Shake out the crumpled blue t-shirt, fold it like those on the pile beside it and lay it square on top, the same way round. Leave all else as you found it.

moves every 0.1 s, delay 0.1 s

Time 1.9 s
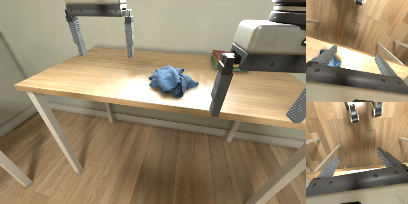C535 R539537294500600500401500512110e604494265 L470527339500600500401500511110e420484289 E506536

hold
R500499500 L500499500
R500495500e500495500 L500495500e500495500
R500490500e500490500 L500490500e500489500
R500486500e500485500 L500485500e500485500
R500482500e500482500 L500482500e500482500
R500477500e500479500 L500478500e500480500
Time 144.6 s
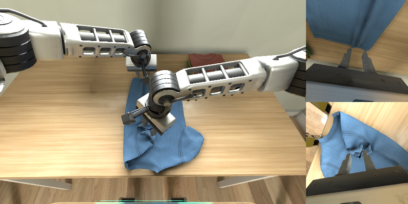C554 R494613303483599500437489577033e575548304 L488611368500593538400500500031e432535309 E500554

R492504504497517499500
R493504504497517499500
R493504504497517499500
R493504503497517499500
R494504503498514499500
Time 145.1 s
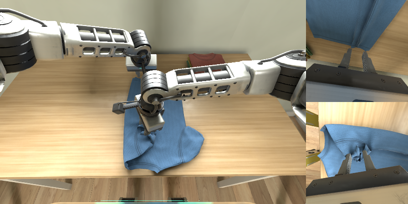C554 R490615306485599500466495594033e570552304 L488611368500593538400500500031e432535309 E500554

R496503502499510499500
R498501501
R499500501500501500500
hold
hold
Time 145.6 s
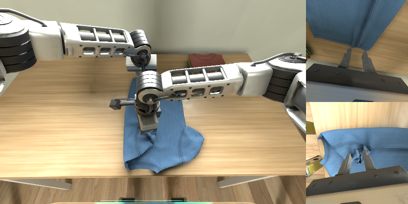C554 R489616306486599500474496597033e568553304 L488611368500593538400500500031e432535309 E500554

R499501500500503500500
R498504500499507499497
R498507501499510498500
R498510502499513498500
R498512501498514497500
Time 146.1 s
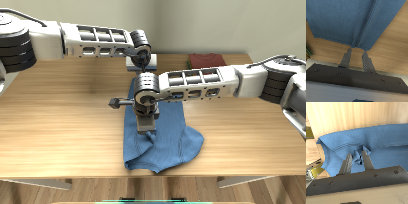C554 R488619307488599501489498599030e566555304 L488611368500593538400500500031e432535309 E500554

R499513500498513497500
R499515500499509499500
R500516500500505500500
R500513500
R500510500
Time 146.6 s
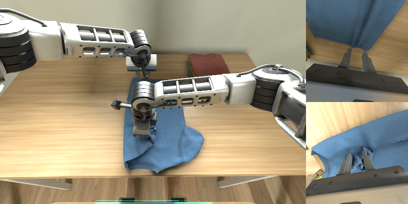C554 R488627307491600500504500600030e564559302 L488611368500593538400500500031e432535309 E500554

R500506500
R500502500500500500497
R500500500500500500509
hold
hold
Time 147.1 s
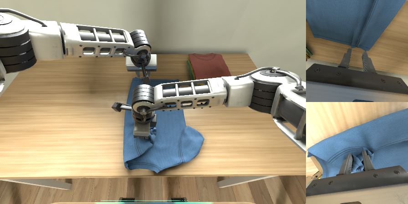C554 R488628307491600500504500600029e563560302 L488611368500593538400500500031e432535309 E500554

hold
R500500499500500500490
R500500497500500500490
R500500496500500500494
R500500497500500500491
R500500497500500500495
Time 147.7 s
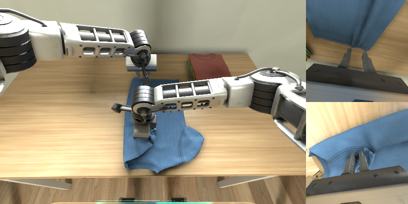C554 R488628305491600500504500600010e564560302 L488611368500593538400500500031e432535309 E500554

R500500497
R500500498
hold
hold
R500500500500500500495
hold
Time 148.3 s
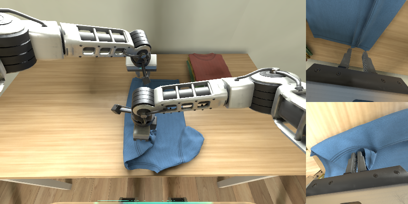C554 R488628304491600500504500600005e564560302 L488611368500593538400500500031e432535309 E500554

hold
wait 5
R500497500
R500493500
R500489500
R500486500
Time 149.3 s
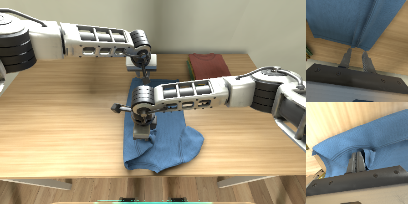C554 R488626304491600500504500600002e564560302 L488611368500593538400500500031e432535309 E500554

R501485500499500499500
R501485500
R500488500
R500492500
R500496500
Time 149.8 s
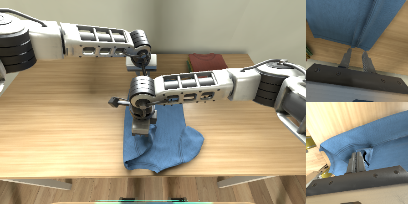C554 R488619304491600500503501600002e564556304 L488611368500593538400500500031e432535309 E500554

hold
hold
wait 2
R498494500500497500500
R497488499501494500500
R494482498501492500500
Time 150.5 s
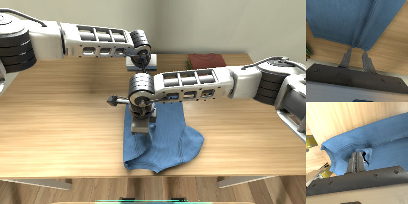C554 R487616304492600500499500600002e564554305 L488611368500593538400500500031e432535309 E500554

R491479498501489500500
R489479498501487500500
R488481498501487500500
R486483499501486500500
R484485499501484500500
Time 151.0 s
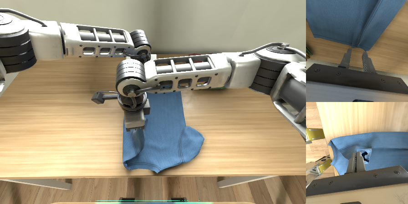C554 R481605303491600500476498597002e558548307 L488611368500593538400500500031e432535309 E500554

R481487499502483500500
R479489499502484500500
R482492500501487500500
R487495500501491501500
R493497500
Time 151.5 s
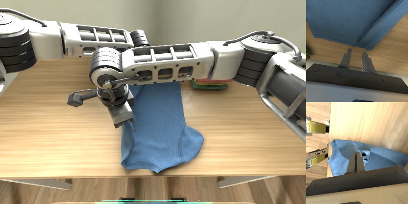C554 R472600303492600500452496588002e549544308 L488611368500593538400500500031e432535309 E500554

R497499500500499500500
R500500500
hold
hold
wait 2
R492501497
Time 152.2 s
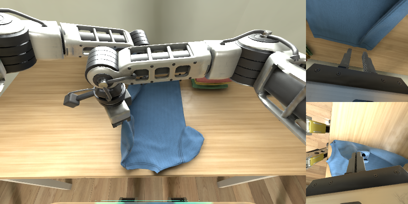C554 R471599303491600500450496587002e548544308 L488611368500593538400500500031e432535309 E500554

R485502494500501500500
R482502493500502500500
R483501494500502500500
R490501496
R497501499500501501500
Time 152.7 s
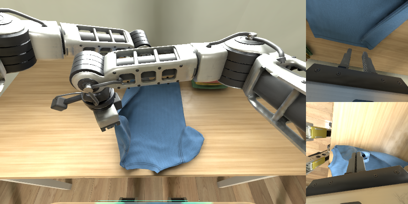C554 R463600300492600500452496588002e540544307 L488611368500593538400500500031e432535309 E500554

hold
R500500500500500500500
hold
hold
hold
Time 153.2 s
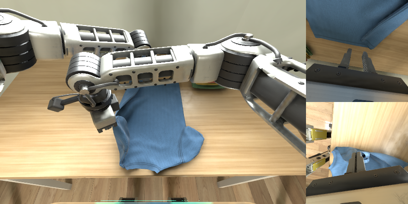C554 R463600300491600500453496588002e540544307 L488611368500593538400500500031e432535309 E500554

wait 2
R504500501499502500500
R510502503499504501500
R515504505499506502500
R519506506499507502500
R520507506499508501500
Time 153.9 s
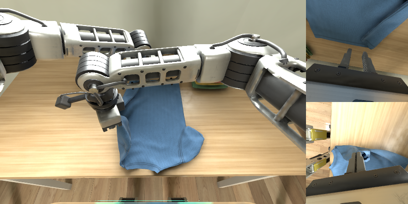C554 R468601302489599500460496591002e547546308 L488611368500593538400500500031e432535309 E500554

R520508506499509501500
R519508506499509502500
R519509506499508502500
R518510506499507501500
R517511506499507501500
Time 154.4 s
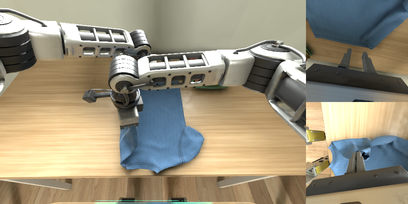C554 R479606305486599500475497597002e559549307 L488611368500593538400500500031e432535309 E500554

R517513506499507501500
R517514505499507501500
R516514504499507501500
R516515504499506502500
R515516504499506502500
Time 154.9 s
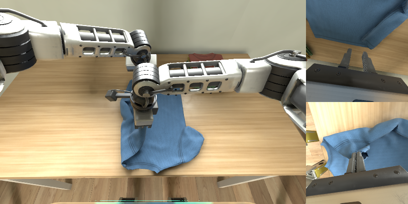C554 R488613308484599500488498599002e570553304 L488611368500593538400500500031e432535309 E500554

R513517504499506502500
R512518503499505502500
R511517503499505502500
R509515502499504501500
R506511501500503501500
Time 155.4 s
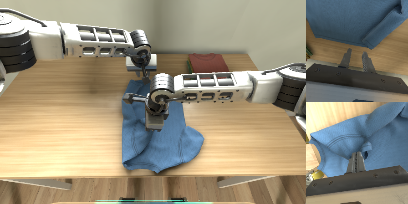C554 R495623310480598500498500600002e577558300 L488611368500593538400500500031e432535309 E500554

R502506500
hold
hold
hold
R501500501499500500520
hold
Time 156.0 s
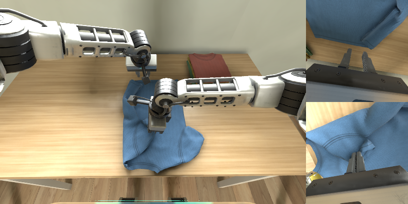C554 R496625310479598499499500600004e578558299 L488611368500593538400500500031e432535309 E500554

R500500500
hold
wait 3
R503492501501500500503
R506484501501498500506
R506482499501495499500
